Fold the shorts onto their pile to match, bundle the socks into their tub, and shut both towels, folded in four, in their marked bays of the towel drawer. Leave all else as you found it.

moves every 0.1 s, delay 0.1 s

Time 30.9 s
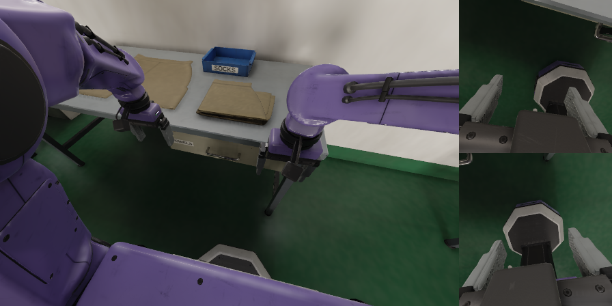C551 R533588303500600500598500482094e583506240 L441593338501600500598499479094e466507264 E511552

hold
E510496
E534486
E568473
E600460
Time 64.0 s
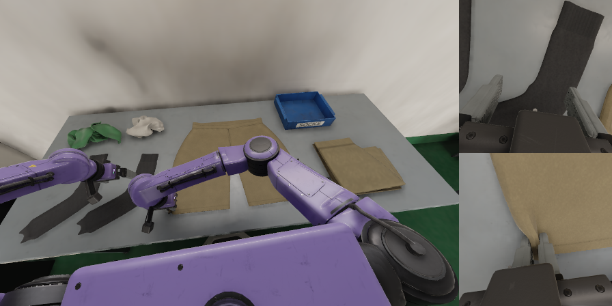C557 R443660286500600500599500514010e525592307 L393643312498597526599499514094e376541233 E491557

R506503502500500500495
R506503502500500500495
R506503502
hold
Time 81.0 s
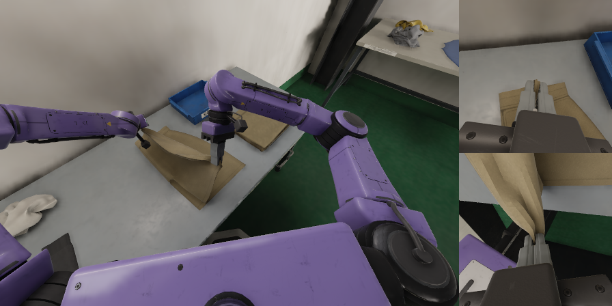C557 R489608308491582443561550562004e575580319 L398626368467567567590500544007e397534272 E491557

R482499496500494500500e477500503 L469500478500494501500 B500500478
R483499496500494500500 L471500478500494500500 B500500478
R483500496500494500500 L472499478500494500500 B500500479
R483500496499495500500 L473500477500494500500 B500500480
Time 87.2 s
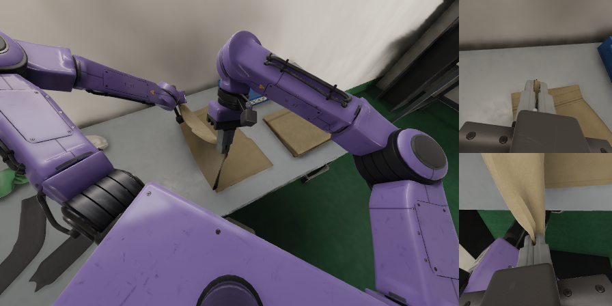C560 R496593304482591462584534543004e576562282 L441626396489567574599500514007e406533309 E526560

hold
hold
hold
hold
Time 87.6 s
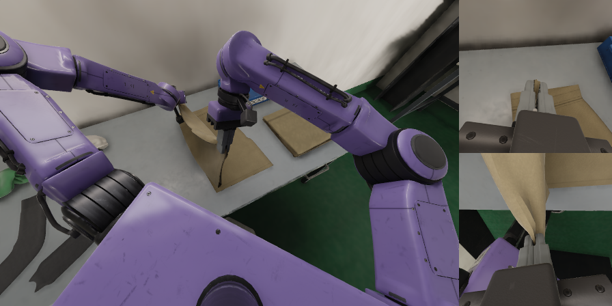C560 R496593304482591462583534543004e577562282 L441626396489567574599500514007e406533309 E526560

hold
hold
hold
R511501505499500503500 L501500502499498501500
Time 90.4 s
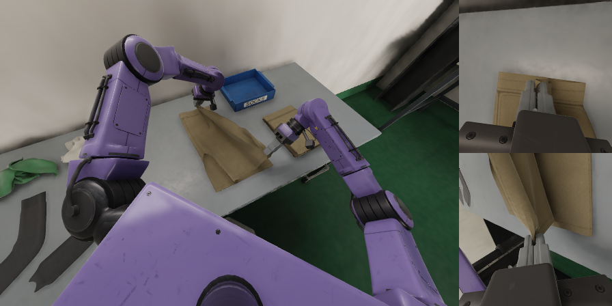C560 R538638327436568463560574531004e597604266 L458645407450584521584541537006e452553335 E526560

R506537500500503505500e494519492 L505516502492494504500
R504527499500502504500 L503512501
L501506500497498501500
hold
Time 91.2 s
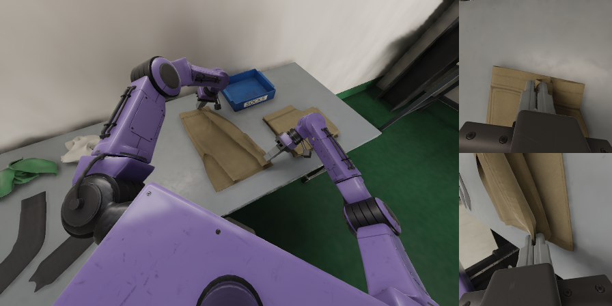C560 R540648327432564465557577530004e595609264 L460649407447584511580546538006e457562336 E526560

hold
R489491494501500499500 L495495498502501499500
R479482489501500498500 L491490495504501499500
R470475485501500497500 L487487493506502498500
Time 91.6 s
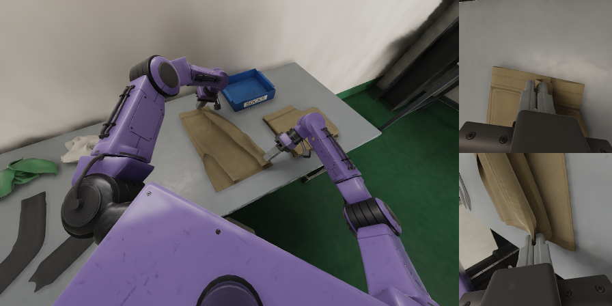C560 R537646325432565466558576530004e596609263 L458648407447584513581545538006e455559336 E526560

R467473484501500497500e504500497 L486486492507502498500
R467473484501500498500e502499499 L486486492507502497500
R467473484501500498500e500499500 L487486492507502497500
R468473484501500498500e500496502 L486486492506502497500
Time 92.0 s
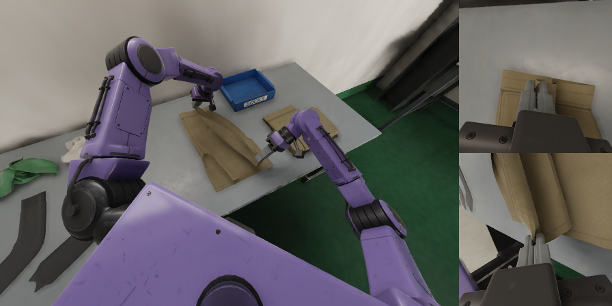C560 R527637320435568467561573531004e597609262 L454644404450584521583539540006e449549334 E526560

R468472484501500498500e499495505 L486486492506502497500
R469472484501499497500e498493507 L485486492506502498500
R469471485e496491510 L484487492506501498500
R469471486500498497500e493488512 L484486492505501498500
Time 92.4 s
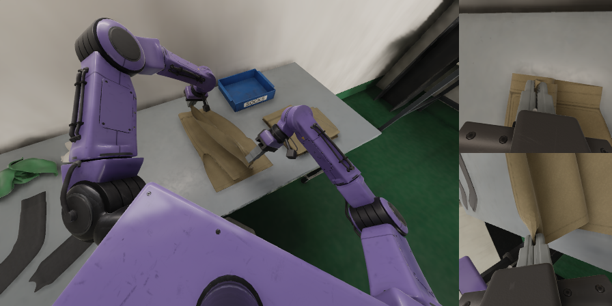C560 R516628315437571468563571533004e597607264 L449639402453583529585534540006e442541330 E526560

R468472485499498498500e491487514 L484486491504501498500
R467471485499498497500e489485515 L484485491504501498500
R468470484499498498500e488484516 L484485490503501498500
R468469484499498498500e486483517 L483485490503500498500
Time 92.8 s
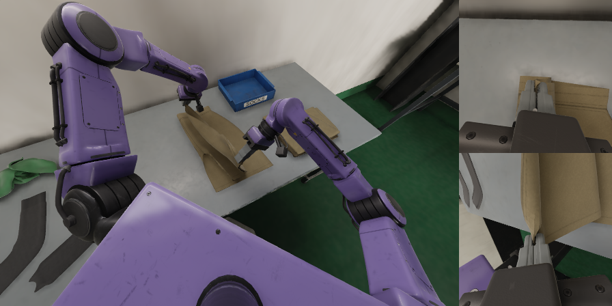C560 R506619310440573466564569534004e594602269 L444634399455583533586530541006e436535326 E526560

R467471484498498498500e484483517 L483486490503500498500
R466473484498498497500e482483517 L483487491504500499500
R466475485498498497500e480482517 L482488492504501499500
R465476484498497497500e478482516 L481490491504501498500
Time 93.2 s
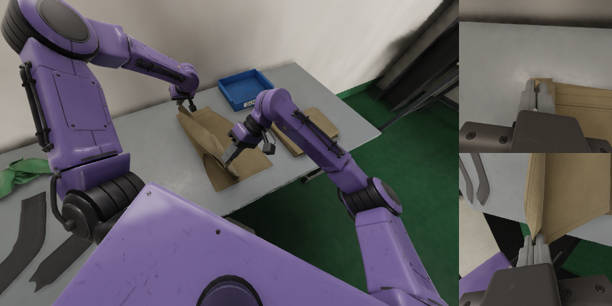C560 R495609305444574463566567534004e588596275 L438630396457582537587526542006e429530321 E526560

R465478482498497497500e477482515 L481491491504501498500
R464479481498497497500e474484514 L480493490505500497500
R463481480498497497500 L480493490505500497500
R462483480498496497500 L479494489505500497500e475495482
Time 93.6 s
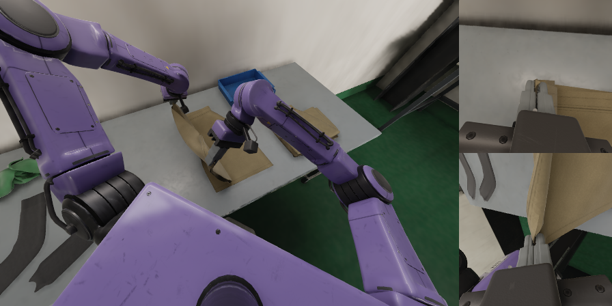C560 R483602299448575459567565535004e580590280 L432627392460582542588521542006e422528316 E526560

R463487481498497497500 L481494490505501497500
R473491486498498498500 L486497492
R485495492
hold
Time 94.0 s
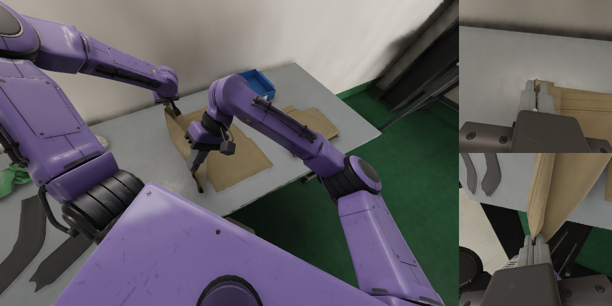C560 R473599294452576456568564535004e572586283 L427626390463581546589517542006e416527311 E526560

hold
hold
hold
hold
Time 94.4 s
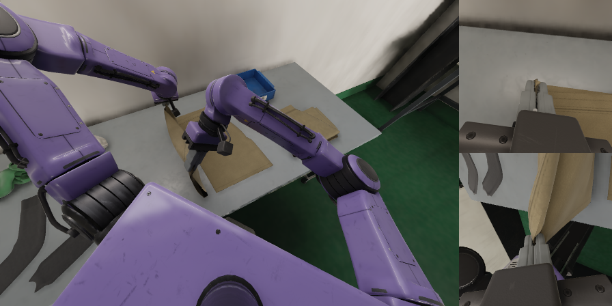C560 R473599294451575456568564535004e571586282 L426626390463581546589517542006e416527311 E526560

hold
hold
hold
hold
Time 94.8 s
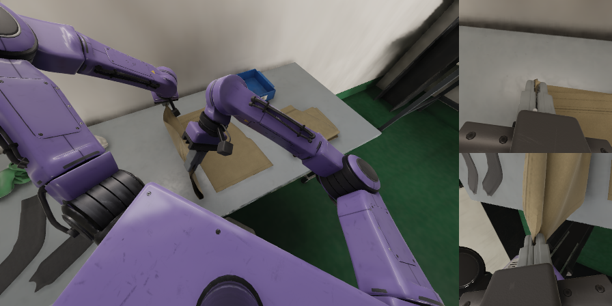C560 R473599294451575456568564535004e571586282 L426626390463581546589517542006e416527311 E526560

hold
hold
hold
hold
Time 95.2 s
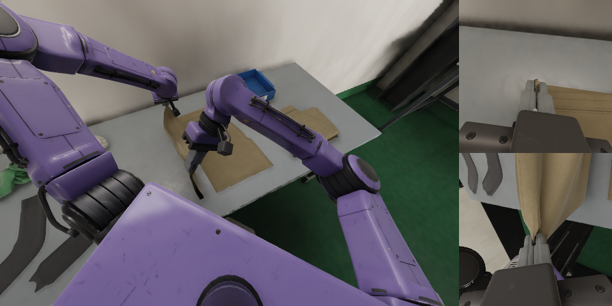C560 R473599294451575456568564535004e572586282 L426626390463581546589517542006e416527311 E526560

hold
hold
hold
hold
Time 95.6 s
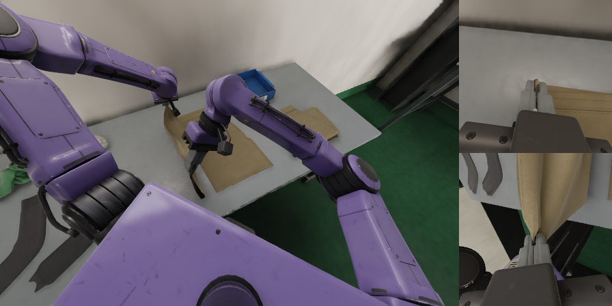C560 R473599294451575456568564535004e572586282 L426626390463581546589517542006e416527311 E526560

hold
hold
hold
hold
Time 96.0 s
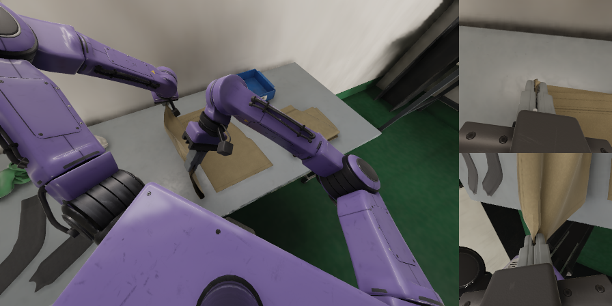C560 R473599294451575456568564535004e572586282 L426626390463581546589517542006e416527311 E526560

hold
hold
hold
R512502505500500501500 L507499504498499501500
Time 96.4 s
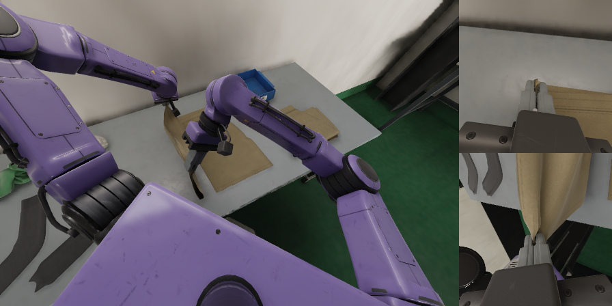C560 R473599294451575456568564535004e572586282 L426626390463581546589517542006e416527311 E526560

R523504510500501502500e517508495 L513499508496499502500
R532507514500501503500e525511492 L519500511495499503500
R535509515500501503500e524513491 L522502511495499504500
R533511515501501502500e523513490 L521503510495499504500
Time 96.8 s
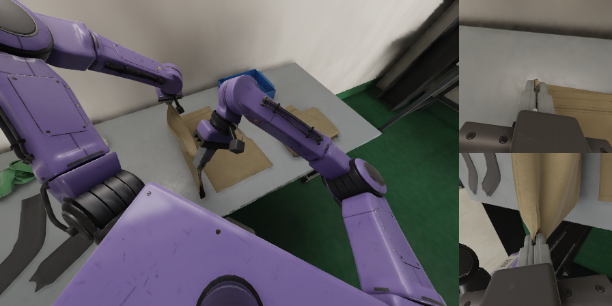C560 R481601298449574457566566534004e578589280 L431626393460582541588522542006e421528315 E526560

R530513514501501502500 L518505508495499503500
R527515513501502502500 L515506507495500502500
R526518513501502503500 L514508507496500502500
R525521512 L514510507496500502500
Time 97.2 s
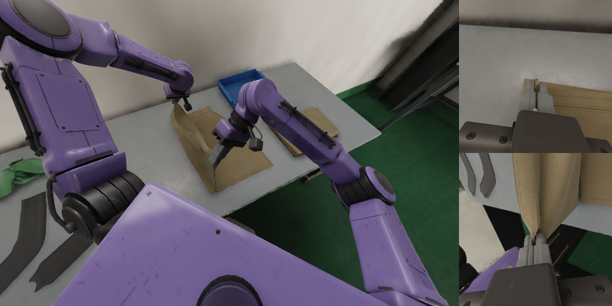C560 R491605302446573459565568534004e585593277 L437628395457583536587527541006e428530320 E526560

R525524512501502503500e515518487 L514512507496499502500
R524526511e512519487 L513513506496499502500
R524528511501502503500 L512514506496499502500
R523529511 L512514506497499502500
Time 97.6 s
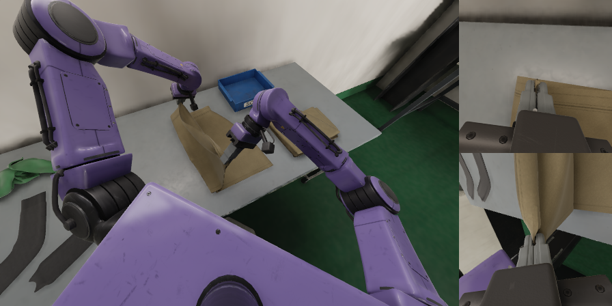C560 R498614306443572460564569533004e589599273 L441632398454583532586531541006e434534325 E526560

R523530511500502503500 L512515506497499502500
R523530511500502502500e509518485 L512515506496499502500
R523530510501502503500 L513515506496500502500
R524528509501502502500 L513514506496500502500
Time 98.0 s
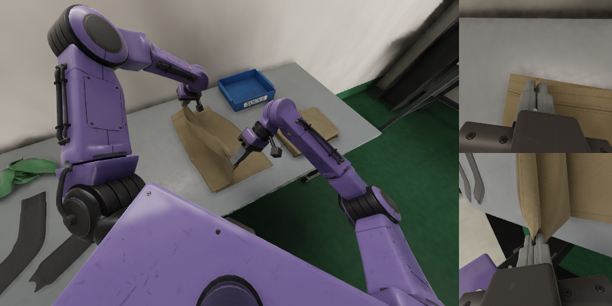C560 R506624310440570462562571532004e593605268 L445637400452583527584535541006e440539329 E526560

R524527509501501502500 L513513506496499502500
R524526509500501502500e505512488 L513512506496499502500
R523526510500501503500 L512513506495498503500
R524526511 L513513506495499502500
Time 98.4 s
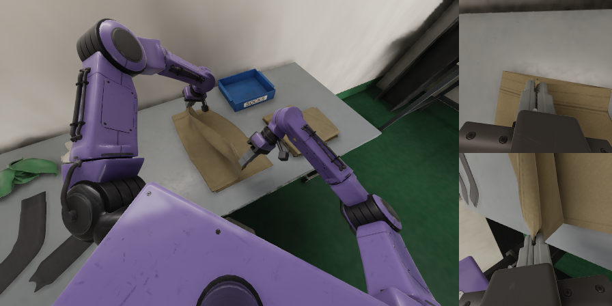C560 R514632313437568463561573532004e595609264 L449642402450583523583539540006e446545332 E526560

R525526511500501502500 L513513506495498502500e515523508
R525525511500501502500 L515512506496499502500e514524508
R525526511500502502500 L514513506496498502500e517525507
R525526511500502502500 L514513507496499502500e519525506
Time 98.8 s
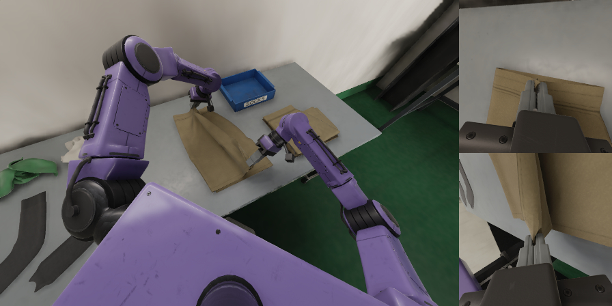C560 R522641317435567464559575531004e595612262 L454646404447583517581544539006e451552335 E526560

R525527510500501502500 L513513507495499503500e520528505
R525526510500501503500 L512512508495499503500
R524525509 L511512507496499502500
R517518507 L508508505497499501500
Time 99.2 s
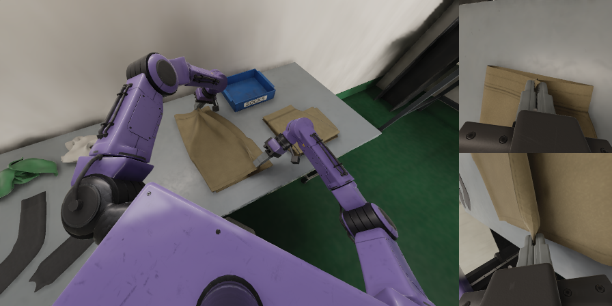C560 R530650321432565465557576530004e595613261 L458650407444582512579548538006e457562336 E526560

hold
R503503501 L502501501
hold
hold
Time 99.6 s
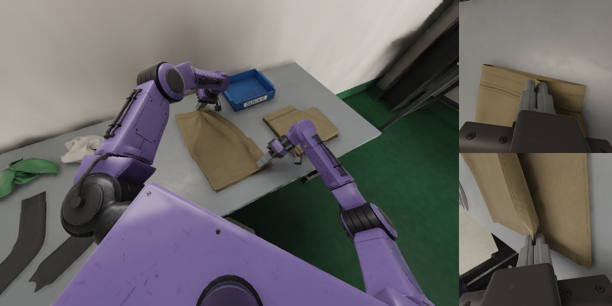C560 R533652322432565465557576530004e595613261 L459651407444582510579549537006e459565336 E526560

hold
hold
R501500500500500501514 L500501500500500501504
L501501501500500501513
R502500501 L502502501
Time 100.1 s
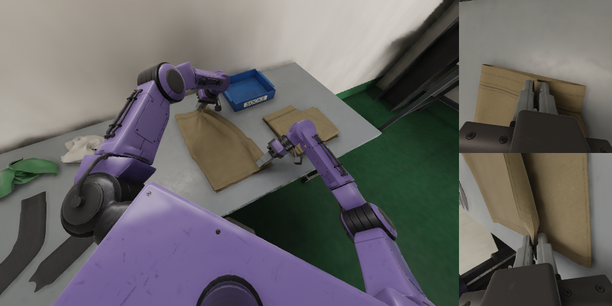C560 R533652322432564465557577530018e595613261 L459652408444582510579549537019e460565336 E526560

R503499502500500500507 L504501502500500500509
R505498504 L505501503
R507497504500500500507e499499502 L506500504500500500507
R510496506e499498502 L507499504
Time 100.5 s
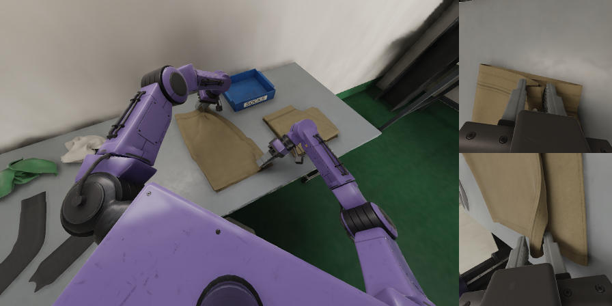C560 R534652323432564465557577530032e595613261 L461652408444582510578549537035e461567336 E526560

R512494507500500500508 L510497504500500500509
R515491508 L512494506
R515489509500500500506 L513493507500500500507
R516487509 L512492506
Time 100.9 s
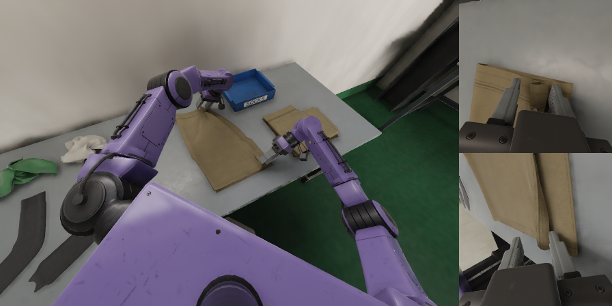C560 R539649325432564465557577530046e595610263 L464650410443582510578550537051e464570336 E526560

R515486509500500500505 L510490505
R515482508 L509487504
R513478507500500500505 L509482503500500500506
R513473506e505487505 L510478500
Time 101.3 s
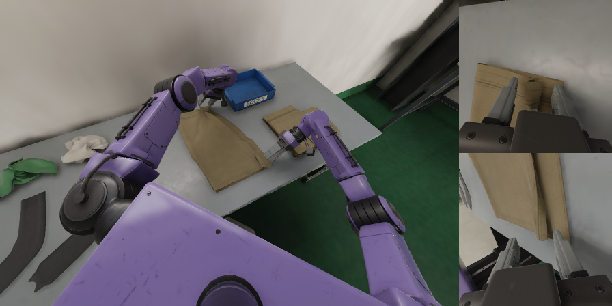C560 R543643328432564465557577530056e597606265 L467647412443582510578550537057e467572335 E526560

R512470506500500500504 L511474497500500500503
R512466505 L511470495
R511465505 L510468495
R508474503 L506476496
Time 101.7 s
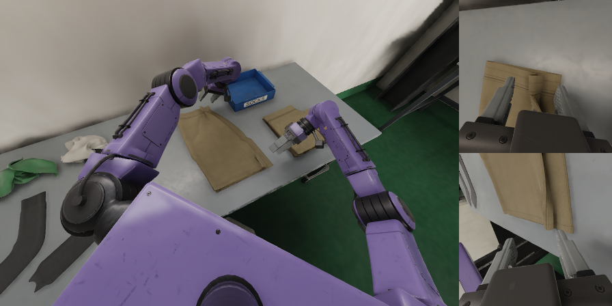C560 R547633330432564465557577530060e599601267 L471637411443582510578550537060e467565335 E526560

L503487497
hold
L500499500
hold
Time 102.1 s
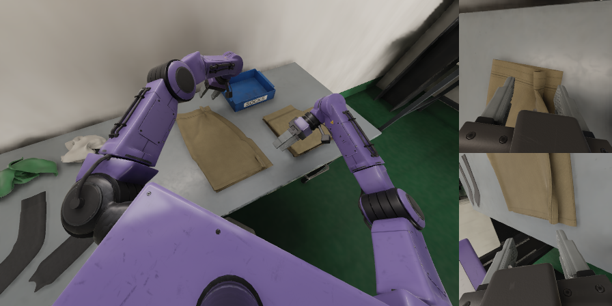C560 R549630331432564465557577530060e600598267 L472634410444582510578550537060e467562335 E526560

hold
R502499497504499496504 L501495498500507496504
R505498495508497492503e509502492 L501491496499514493500e473466500
R508497493512496488500e513502489 L501487495498520490500e463459498
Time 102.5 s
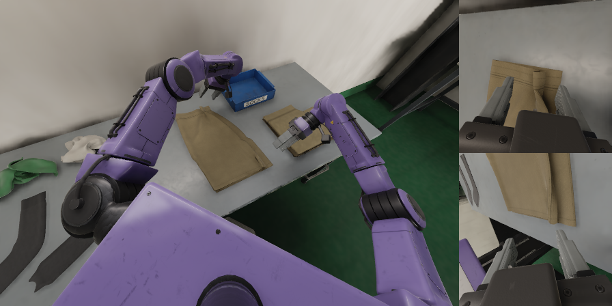C560 R549630330434568467559574533064e601599266 L472633410447584513582547532064e463557334 E526560

R510496491513495488500e514502488 L502486493497522489500e459464497
R510495491513495488500e514500488 L503487493497522489500
R511496492513495488500e514499488 L504488493497522489500
R511497493513495487500e513499488 L504489493497522489500
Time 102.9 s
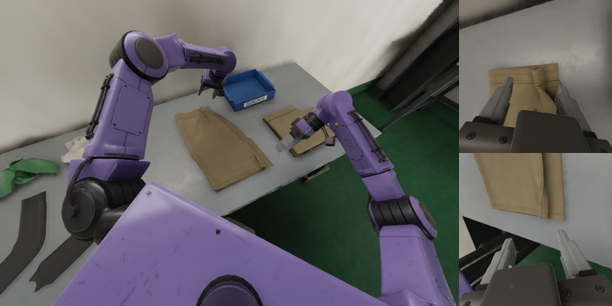C560 R552629327446580475566559547063e606599262 L473629408462590522592537509064e451546333 E526560

R511497493513495487503e512500489 L503489492497522489505
R510496492512495487500 L503489491497522489500
R510497492512495488500 L503490491497522489500
R509497492512495488500 L504491491497522490500
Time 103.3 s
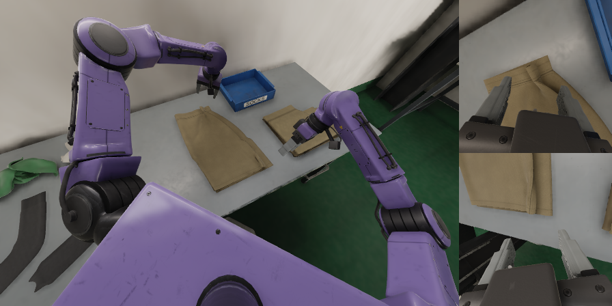C560 R556628325460590485571541558066e610599258 L474625405479594526595525483069e437542330 E526560

R509498493513495488503 L504492491497522490500
R509498493513495488500e508503488 L504494490497522490500
R509498493513495488500e507504488 L504495489497522489500
R509498493512495487500e507504488 L503496488497522489500
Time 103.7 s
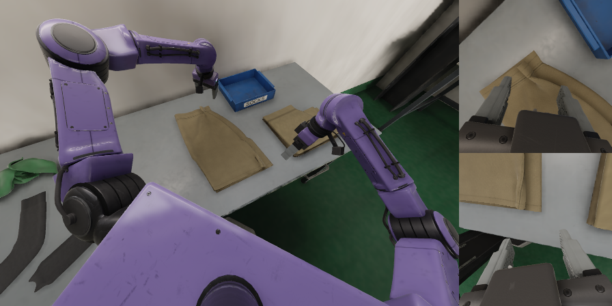C560 R559628322473596497571522567069e613600254 L475623402497596526590514459069e425543327 E526560

R509499493512495488500e507503489 L503497488497522490505
R508500492508495490500e506503490 L502499488497523494500
R508500492504495493504 L502500488497523498500
R507500491501494496500 L501500488497524502500
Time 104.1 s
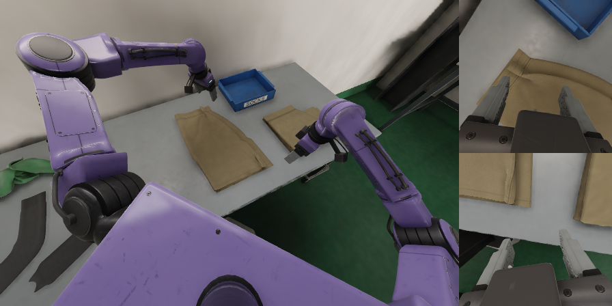C560 R562628320485599506569506572073e615601251 L476622398512597522577505437074e417547325 E526560

R507500490500494497500 L501500487497524504500
R507500489499494497500 L501500486498524505500
R507500489499494497503 L500500486498524504504e494506499
R507500489499494497500 L500501486498524504500e494507499
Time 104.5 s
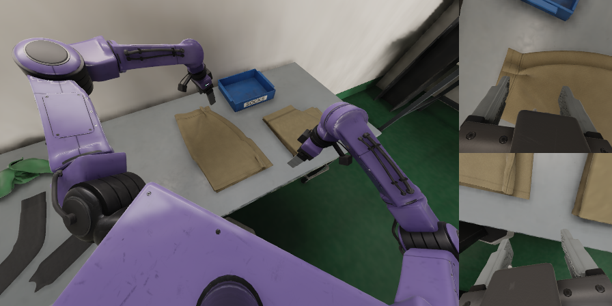C560 R564628316488599505564504577076e617600249 L477623394512598516556506418078e415548324 E526560

R507500490499494497500 L499502486497524504500
R506500490499494497500 L500501486498524505500
R506500491499494497500 L500501485498524505500
R506500491499494497500 L500501485498524505500
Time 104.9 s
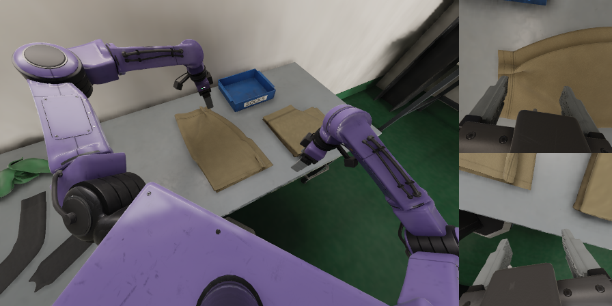C560 R566628313491600504559502581076e619599247 L477623389511599510531506405078e413550324 E526560

R507500491499494497504 L500501485498524504505
R507499490499494497500 L499502485497524505500
R506500490499494497500 L499503485498524505500
R506499490499494497500 L499503484498524505500
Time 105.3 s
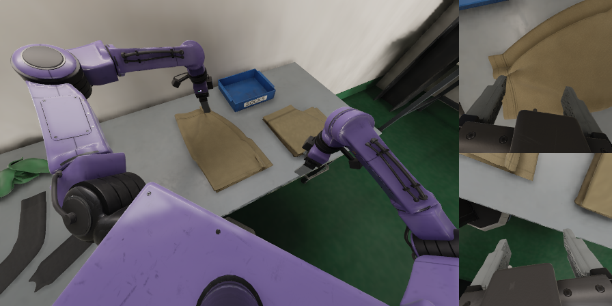C560 R569628310494600502553501585080e620597245 L477624384508600505504505400083e413550324 E526560

R506500490499494497503 L500503484498524504500e497505500
R506499490499494497500 L500504484497524504500e498505501
R505499490499494497500 L500505484497524505500e499505501
R505499491499494497500 L500506484498524505500
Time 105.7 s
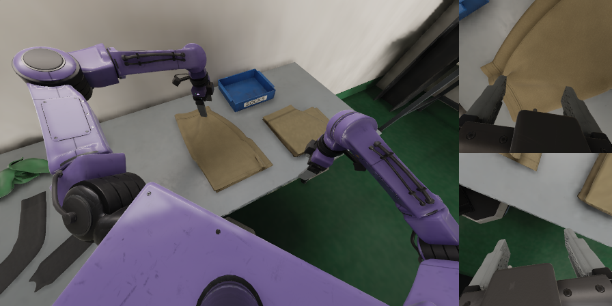C560 R571628307498600501547500588083e622596243 L477625379503600501476502403083e412552324 E526560

R505500492499494497500 L500505485498523504500
R504500494 L500504489499516503500
R502500497499498499504
hold
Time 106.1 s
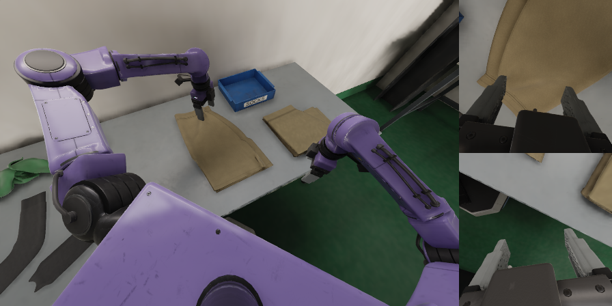C560 R572627305500600500542500591086e623595242 L477626375499600499456499410083e412552324 E526560

hold
R500500500500500500497
hold
hold
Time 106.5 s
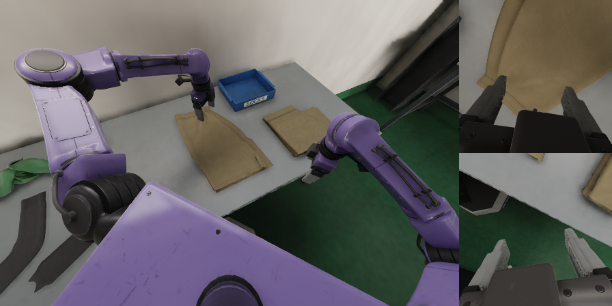C560 R572627304500600500542500591084e623595242 L477626374499600499456499410083e412552324 E526560

hold
B500500497
B500500490
B500500478
R501500499 B500500466
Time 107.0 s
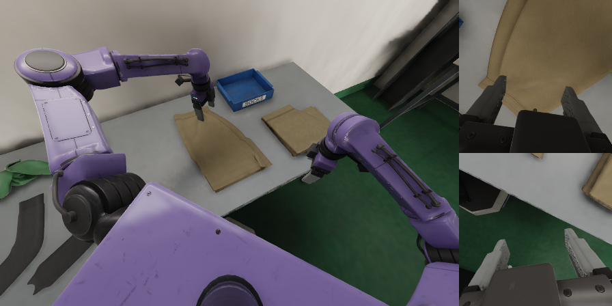C560 R572627304501600500542500591084e623595242 L477627374499600499456499410083e412552324 E526560

L502499499 B500500455
B500500445
R501500499 L502499500500501500500 B500500437
B500500430
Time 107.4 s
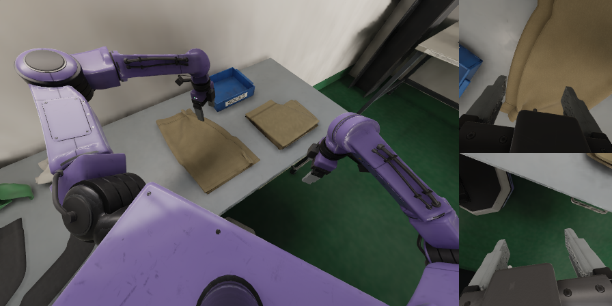C560 R572627304500600500542500591084e623595242 L477626374499600499456499410083e412552324 E526560

L501500500 B500500425
B500500421
L501500499 B500500420
B500500419
